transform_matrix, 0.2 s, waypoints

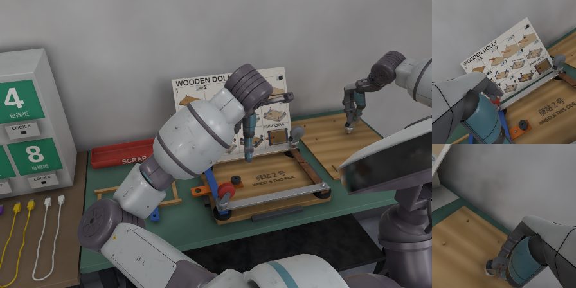R 904 -433 97, -4 -5 -100, 100 0 -4, 12, tips 21 40 152, 29 71 154, 5 73 155. L 688 85 212, 0 0 -100, -100 0 0, 119, tips 21 14 152, 30 -130 154, 6 -130 154. Base. Camera -89 341 771, 80 -19 -57, -25 -97 -3
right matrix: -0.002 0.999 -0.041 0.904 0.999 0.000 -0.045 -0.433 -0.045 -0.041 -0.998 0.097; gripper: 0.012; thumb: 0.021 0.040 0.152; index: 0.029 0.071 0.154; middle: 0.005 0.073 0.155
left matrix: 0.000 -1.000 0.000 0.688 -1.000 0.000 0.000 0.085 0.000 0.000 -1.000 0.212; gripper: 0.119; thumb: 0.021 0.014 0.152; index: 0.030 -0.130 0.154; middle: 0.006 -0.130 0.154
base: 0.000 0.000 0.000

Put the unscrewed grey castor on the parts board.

right matrix: -0.002 0.999 -0.041 0.904 0.999 0.000 -0.046 -0.433 -0.046 -0.041 -0.998 0.095; gripper: 0.000; thumb: 0.023 0.064 0.144; index: 0.029 0.056 0.148; middle: 0.006 0.061 0.149
left matrix: 0.000 -1.000 0.000 0.688 -1.000 0.000 0.000 0.086 0.000 0.000 -1.000 0.212
